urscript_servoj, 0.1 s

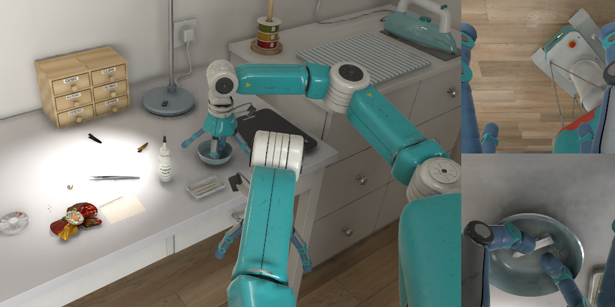R joints 101 80 -80 76 -77 92 114, 564 -459 18, 0 0 -100, 12 99 0, 11, tips 0 -13 111, 91 0 113, 0 12 111, -91 0 113. L joints 120 26 -58 85 -73 108 0, 418 -25 135, 0 0 -100, 0 -100 0, 126, tips 0 73 123, 73 0 123, 0 -73 123, -73 0 123. Torso joints 156. Camera 420 549 762, 9 -80 -59, -99 -15 6
servoj([1.7636, 1.4040, -1.4037, 1.3200, -1.3399, 1.6046, 1.9932]) # right
rq_move(233) # right
set_thumb([0.000, -0.013, 0.111]) # right
set_index([0.091, 0.000, 0.113]) # right
set_middle([0.000, 0.012, 0.111]) # right
set_ring([-0.091, 0.000, 0.113]) # right
servoj([2.1022, 0.4587, -1.0203, 1.4853, -1.2758, 1.8774, 0.0024]) # left
rq_move(0) # left
set_thumb([0.000, 0.073, 0.123]) # left
set_index([0.073, 0.000, 0.123]) # left
set_middle([0.000, -0.073, 0.123]) # left
set_ring([-0.073, 0.000, 0.123]) # left
set_torso([0.156])

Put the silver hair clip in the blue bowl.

servoj([1.7732, 1.4034, -1.4005, 1.3145, -1.3391, 1.6178, 1.9919]) # right
rq_move(226) # right
set_middle([0.000, 0.014, 0.111]) # right
